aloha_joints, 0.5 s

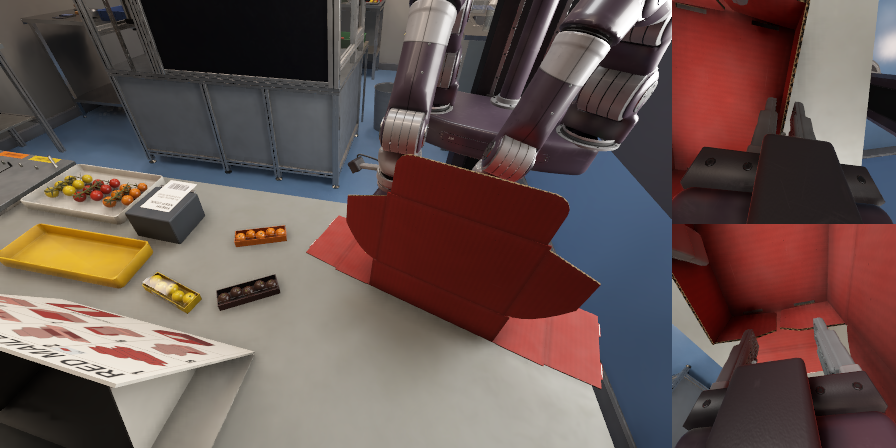R joints -8 34 18 91 0 36 -82, 482 -128 86, 1 1 -100, 100 0 1, 70. L joints -25 25 36 93 35 24 -98, 396 -26 51, -1 -25 -97, -100 2 0, 20. Torso joints 733. Base. Camera 927 -4 527, -64 -36 -68, -49 87 0
[-0.440, 0.444, 0.623, 1.626, 0.611, 0.416, -1.706, 0.21, -0.140, 0.591, 0.323, 1.595, 0.007, 0.620, -1.434, 0.74, 0.733, 0.000, 0.000, 0.000]

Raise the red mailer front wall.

[-0.301, 0.294, 0.523, 1.749, 0.442, 0.538, -1.493, 0.00, -0.139, 0.616, 0.322, 1.578, 0.009, 0.632, -1.436, 0.74, 0.733, 0.000, 0.000, 0.000]
